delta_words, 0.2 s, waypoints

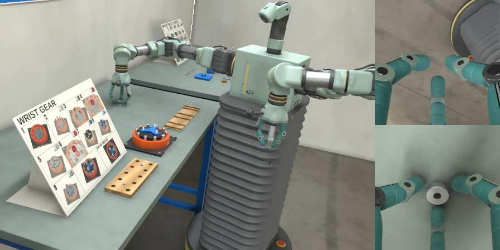R -263 660 1772, 0 100 0, -87 0 49, 38, tips 0 -27 147, 24 13 147, -23 14 146. L 331 535 1160, 0 100 0, -76 0 66, 21, tips 0 18 146, 16 -9 147, -16 -9 147. Base. Camera 676, 4 39 92, 99 -11 0

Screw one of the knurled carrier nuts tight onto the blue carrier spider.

R right 0 tipaway 0 open 1t500501499i500500499m500500500 L right 0 tipaway 0 close 1t500500500i500500500m499500500 B500499501
